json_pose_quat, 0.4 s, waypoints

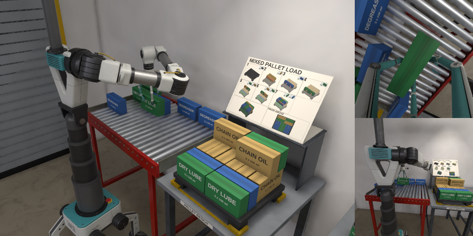R 463 -93 980, 3 0 -100, -99 14 -3, 77, tips 0 -41 204, 41 23 200, -41 23 200. Base. Camera -629 -1252 1674, 67 58 -46, 65 -76 0
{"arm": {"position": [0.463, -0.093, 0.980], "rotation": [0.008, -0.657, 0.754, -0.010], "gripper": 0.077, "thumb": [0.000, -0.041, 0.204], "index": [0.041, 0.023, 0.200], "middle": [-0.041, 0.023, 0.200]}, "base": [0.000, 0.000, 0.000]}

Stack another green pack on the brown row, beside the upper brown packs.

{"arm": {"position": [0.415, -0.247, 1.006], "rotation": [0.005, -0.657, 0.754, -0.010], "gripper": 0.062, "thumb": [0.000, -0.030, 0.202], "index": [0.040, 0.015, 0.199], "middle": [-0.040, 0.015, 0.200]}}
